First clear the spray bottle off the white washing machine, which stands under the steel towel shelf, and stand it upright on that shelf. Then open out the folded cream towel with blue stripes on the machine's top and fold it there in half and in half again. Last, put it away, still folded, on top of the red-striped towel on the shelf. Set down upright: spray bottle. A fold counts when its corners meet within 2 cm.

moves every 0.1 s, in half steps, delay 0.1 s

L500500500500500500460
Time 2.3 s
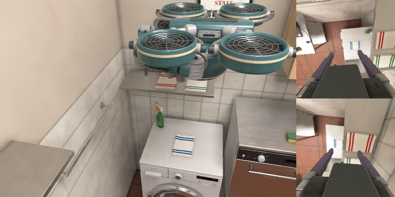C535 R508675614500600500524500597080e557628636 L489665553500600500524500597080e485618499

R494510499498500504500 L500500500500500500460
R483528493494502511495 L500500500500500500460
R468552487488504518500 L500500500500500500460
R455572482484506525497 L500500500500500500460
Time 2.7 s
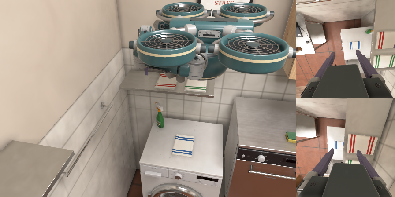C535 R505680613494600496525506597075e559629636 L489665553500600500524500597061e485618499

R447584480482506529500 L500500500500500500460
R444588478482506533496
R445588479482506533500
R444588481482508533497
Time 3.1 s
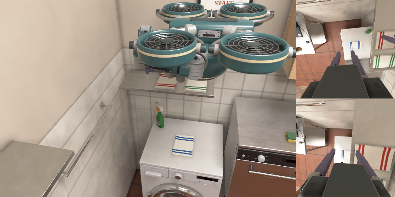C535 R495695609476596485526521594068e562632636 L489665553500600500524500597029e485618499

R444584481482508533500
R445584479482506533497
R445584479482506533500
R444586478479506534500
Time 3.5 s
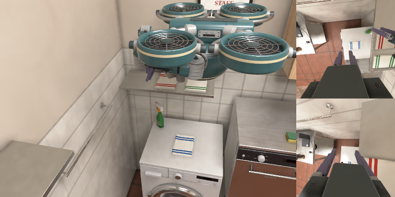C535 R483714604453584474523541588062e561642633 L489665553500600500524500597021e485618499

R451574482482506529500
R461558488488506523500
R475536496494504515500
R489518499498502508497
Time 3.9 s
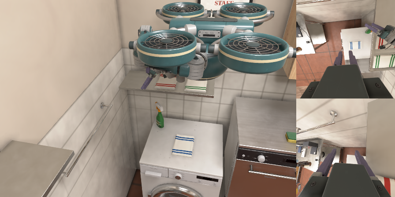C535 R476726601441574468519552583062e558651630 L489665553500600500524500597021e485618499

R496504503501502503497
R499500502500500500497
R500500500500500500500
R500500500
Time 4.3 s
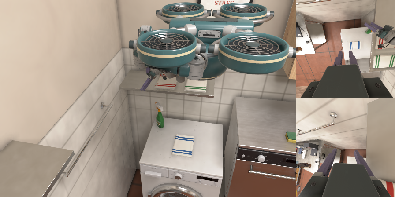C535 R475727602439572468519553583059e557653629 L489665553500600500524500597021e485618499

hold
hold
hold
L500502500
L498508499500502500500
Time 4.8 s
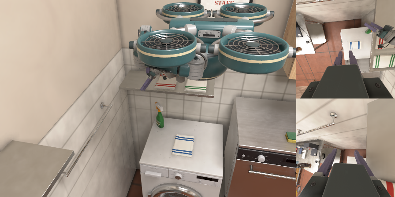C535 R475727602439572468519553583059e557653629 L489665553500600500524500597021e485618499

L493518496500504500500
L489530496500506500500
L485542494502508501500e493536492
L484556491502512501500e495546488
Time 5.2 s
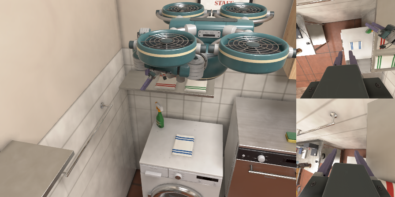C535 R475727602439572468519553583059e557653629 L487670552500600500528500596021e484622498

L484568487499516502500e497558480
L485580482499518502500e500564479
L489590478499520502500e504572472
L495600472499524502500e507574470
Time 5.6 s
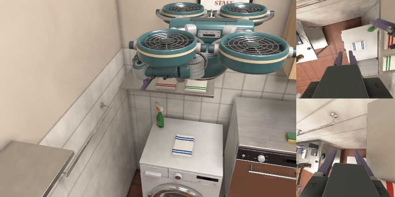C535 R475727601439572468519553583059e557653629 L484686549499600500539500592021e484635494

L502608467498528504500e516580467
L512614461496530503500e523584462
L524616456496534503500e531584460
L535620448496536503500e541586454
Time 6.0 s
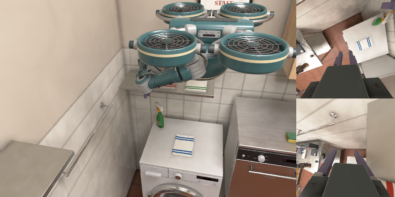C535 R475727601439572468519553583059e557653629 L486706543498600499555502584021e486647489

L549618445496540503500e549582452
L562614441495542502500e557578449
L575604438496546500500e565570449
L584592439496546500500e571562445
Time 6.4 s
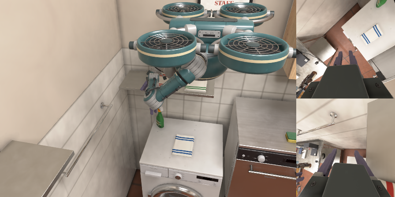C535 R475727601439572468519553583059e557653629 L496729532496600496576505565021e496663479

L592582436496548498500e575554445
L597570439496546498500e577544446
L602558439497546496500e579534447
L603544445499546497500e578524449
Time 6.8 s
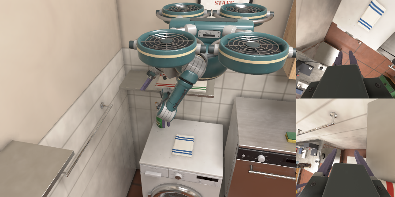C535 R475727601439572468519553583059e557653629 L518746518496600495594505533021e515676466

L601532448499544497500e573514453
L598522453502542496500e570508456
L591512459502540496500e563502459
L584504464502536496500e556498464
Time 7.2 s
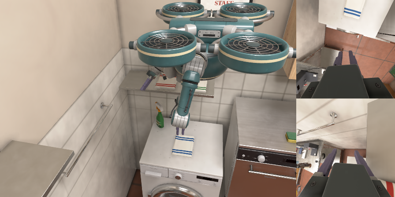C535 R475727601439572468519553583059e557653628 L535751510497600497600503507021e526678459

L576498469502532496500e549494470
L566496475502526496500e542492473
L552494480502522496500e533492477
L540494485502516496500e526494482
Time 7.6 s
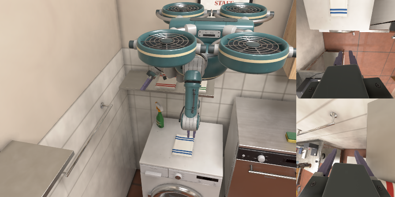C535 R475727601439572468519553583059e557653628 L551750503499600499599501484021e538677452

L528496490501512498500e516494488
L516496495e510496494
hold
hold
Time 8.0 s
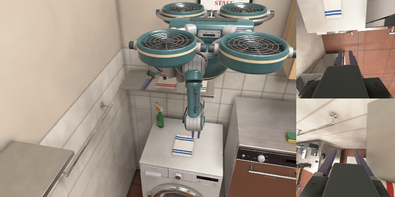C535 R475727601439572468519553583059e557652628 L555750502500600500598500478021e540676450

hold
R497498496497500501500
R486492483491504504500
R469480460479510509500
R449462435463518514500
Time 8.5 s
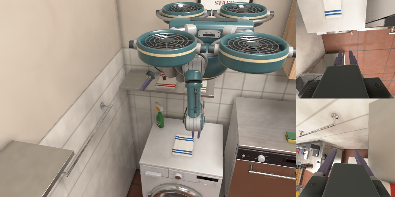C535 R472725598436568465519559579059e556654628 L555750502500600499598500479021e540676450

R430444419447528517500
R418426412434536521500
R411412413420546520500
R410404430408556518500
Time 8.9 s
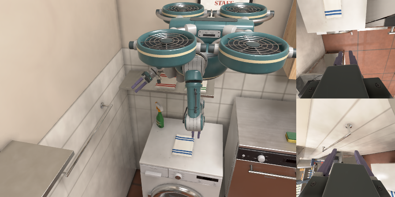C535 R457712581420542458525588541059e553662621 L555750502500600499598500479021e540676450

R417406457398562512500
R430422487388570505500e498566421
R446450516381576497500e502564412
R469492536382576486500e507556408
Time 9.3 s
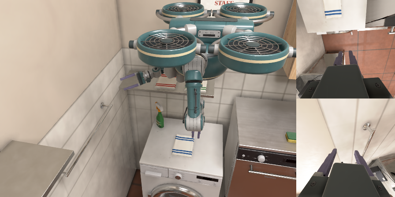C535 R442696577403515481522588459059e551674607 L555750502500600499598500479021e540676450

R492532544382578479500e512546404
R520570543387576470500e517538402
R547604539397576464500e522530405
R581630540412574456500e530522412
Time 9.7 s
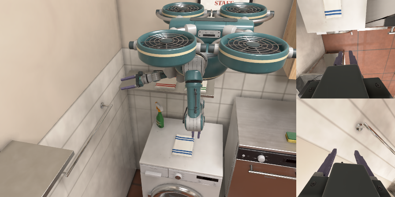C535 R443705584405529512500536407059e553680593 L555750502500600499598500479021e540676450

R607640538434568450500e533514422
R621630532453556449500e536508435
R617610523469544453500e531504448
R598580513479532463500e524502465
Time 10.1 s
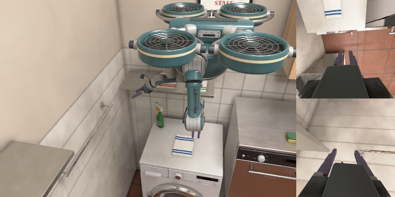C535 R467734592434569529460500408059e561684575 L555750502500600499598500479021e540676450

R565550506488520475500e514500478
R530522503495508488500e506500489
hold
hold
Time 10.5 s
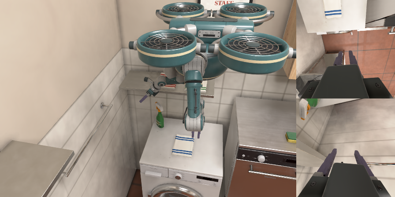C535 R476741592445578530452500412059e563684572 L555750502500600499598500479021e540676450

R499498502
hold
R500500500 L500502500
R500506500 L500506500
R500516500e500516500 L500516500e499514497
R500526500e500528500 L500526500e499526497
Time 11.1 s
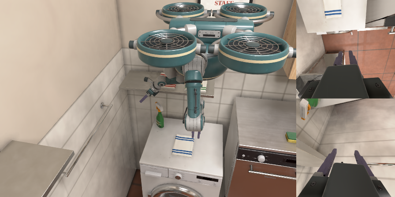C535 R476741593445578530452500412059e563684573 L555750502500600499598500479021e540677450

R500534500e501540498 L500536500e499538497
R500542500e500542500 L502542501e499542497
R500552500e498546499 L502552501e500546500
R500554500e497546501 L500554500e500546500
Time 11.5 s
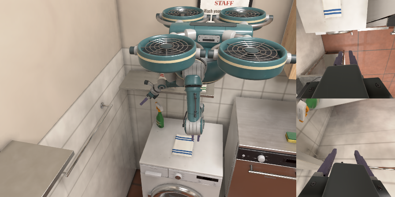C535 R476748593445578530452500412059e563690572 L555757502500600500598500479021e540683450

R500552500e497544501 L500552500e500544500
R500548500e499544502 L500546500e498542499
R500542500e500544500 L500542500e499542497
R500540500e500544500 L500542500e499542497
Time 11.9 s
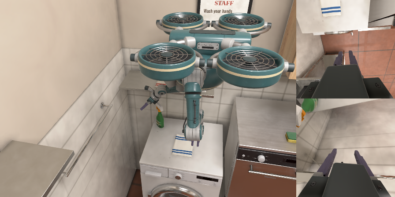C535 R476758593445578530452500412059e563699573 L555767502500600499598500479021e540692451

R500540500e500544500 L500542500e499542497
R500544500e500544500 L500544500e499542497
R500544500e500544500 L500542500e499544497
R500546500e500544500 L500546500e501544498
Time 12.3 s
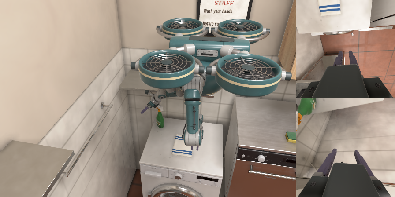C535 R476768593445578530452500412059e563710573 L555777502500600500598500479021e540703451

R500544500e500544500 L500544500e501544498
R500542500e500544500 L500542500e499544497
R500542500e500544500 L500542500e498544499
R500544500e500544500 L500544500e498544499
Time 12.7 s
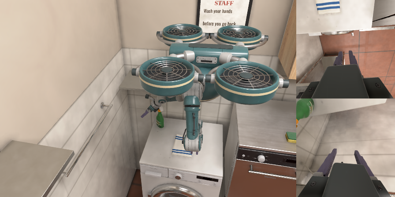C535 R475776593445578530452500412059e563719573 L555786502500600500598500479021e540712451

R500544500e500544500 L502544501e500544500
R500544500e500544500 L500544500e501544498
R500544500e500544500 L500544500e501544498
R500544500e500544500 L500544500e499544497
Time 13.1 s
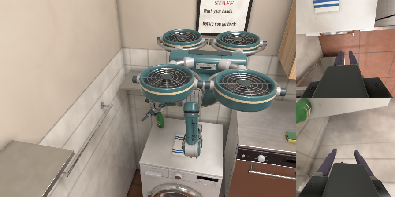C535 R475785593445578530452500412059e563728573 L555795502500600499598500479021e541721451

R500544500e500544500 L500544500e498544499
R500542500e500544500 L499542502e498544499
R500542500e500544500 L500542500e499544497
R500544500e500544500 L500544500e501544498
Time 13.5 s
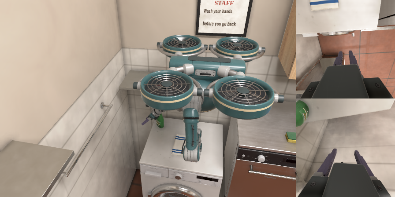C535 R475793593445578530452500412059e563735573 L555802502500600499598500479021e540727451

R500544500e500544500 L500544500e499544497
R500536500e501544498 L500536500e499542497
R500526500e503538499 L500526500e498536495
R501516498e503524499 L500516500e500522496
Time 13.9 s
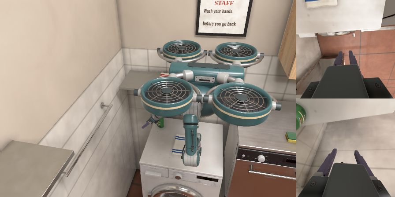C535 R475801593445578530452500412059e563744572 L555811502500600500598500479021e540736451

hold
R500502500
hold
hold
R515494515503508504500 L500500500
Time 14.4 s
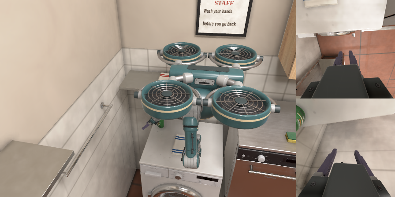C535 R476803593445578530452500412059e563747572 L555813502500600499598500479021e540739450

R535486533507514508500
R559478551511522513500
R574472565514528517500
R582468575515532519500
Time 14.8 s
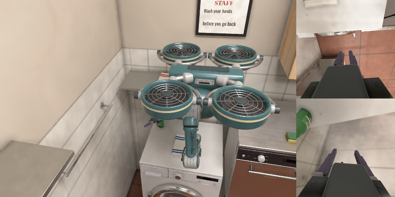C535 R483800600444572540443501418059e574746571 L555813502500600499598500479021e540739450

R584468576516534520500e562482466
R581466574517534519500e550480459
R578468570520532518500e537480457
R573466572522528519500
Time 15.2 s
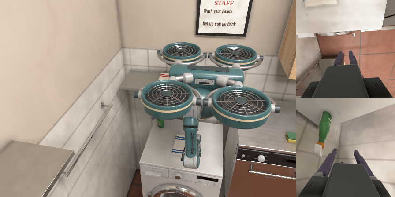C535 R498794613445561557428500431059e583743566 L555813502500600499598500479021e540739450

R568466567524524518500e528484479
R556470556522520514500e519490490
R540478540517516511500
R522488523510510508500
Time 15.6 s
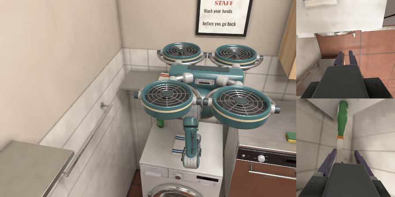C535 R511788626450545574417500444059e589740562 L555813502500600499598500479021e540739450

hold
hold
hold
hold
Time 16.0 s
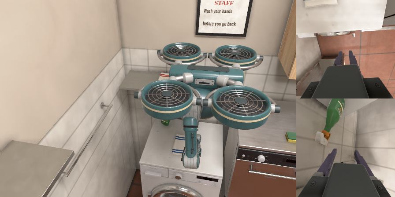C535 R514786629452541577415500447059e589740561 L555813502500600499598500479021e541739450

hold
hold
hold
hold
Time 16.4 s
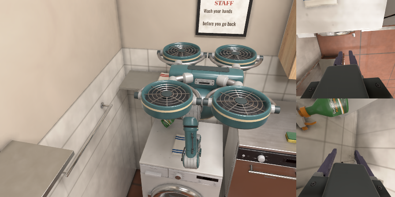C535 R514786629452541578415500447059e589740561 L555813502500600499598500479021e541739450

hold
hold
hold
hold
